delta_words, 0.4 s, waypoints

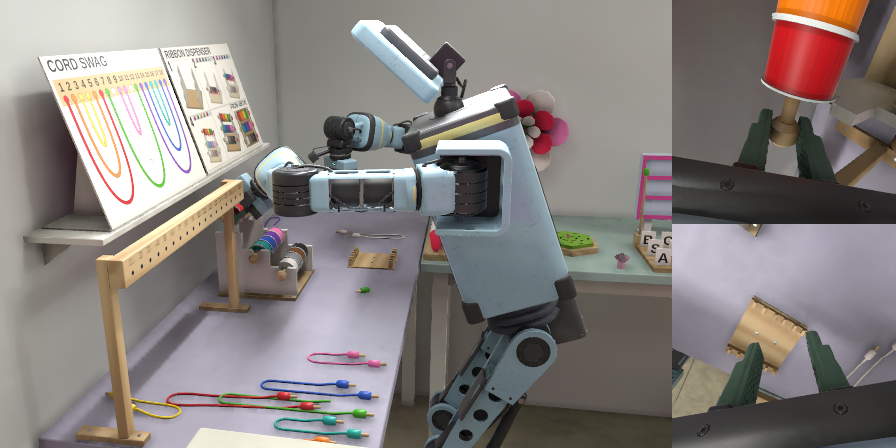R 7 485 1887, 1 100 0, -55 0 83, 42. L -296 466 1620, -76 64 11, 62 76 -17, 24. Base. Camera 685, -1 29 96, 100 2 0

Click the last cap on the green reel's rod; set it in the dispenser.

R up 1 tipaway 0 L left 3 down 1 near 11 tipaway 0 close 24
